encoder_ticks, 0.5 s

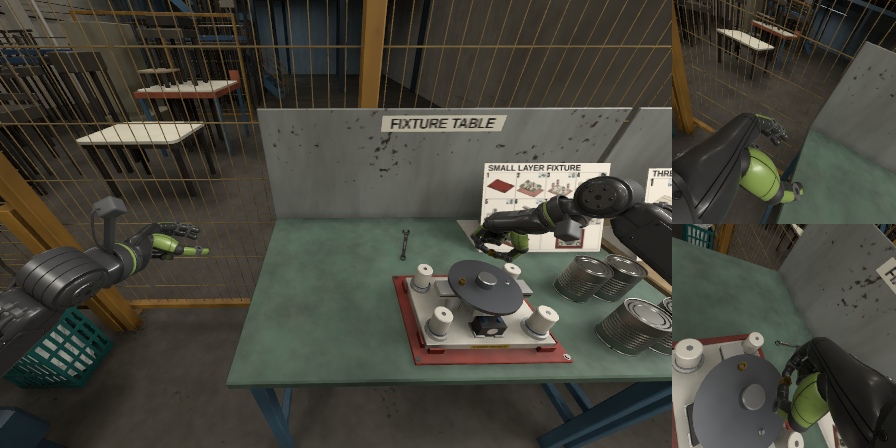R joints 62 66 -46 91 93 -73 -23, 515 -355 192, 1 0 -100, 75 66 0, 2, tips 18 34 106, 19 58 107, 6 45 62, -10 43 56, -22 42 51. L joints 14 63 -4 125 42 -59 100, 517 303 233, 54 -61 -57, -74 -67 1, 63, tips 15 -8 124, 24 -86 126, 6 -86 125, -10 -40 66, -21 -39 59. Torso joints 439. Base. Camera 109 0 583, 80 0 -60, 0 -100 0
2753,2802,1521,3078,3102,1219,1786,2,18,34,106,19,58,107,6,45,62,-10,43,56,-22,42,51,2209,2766,2003,3468,2531,1379,3185,63,15,-8,124,24,-86,126,6,-86,125,-10,-40,66,-21,-39,59,439,0,0,2048

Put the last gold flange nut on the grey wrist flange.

2642,2879,1538,3037,3186,1283,1636,0,18,39,104,20,52,104,6,45,62,-10,43,56,-21,41,52,2210,2765,2002,3467,2531,1379,3184,64,15,-8,124,24,-86,126,6,-85,125,-10,-40,66,-21,-39,59,439,0,0,2048
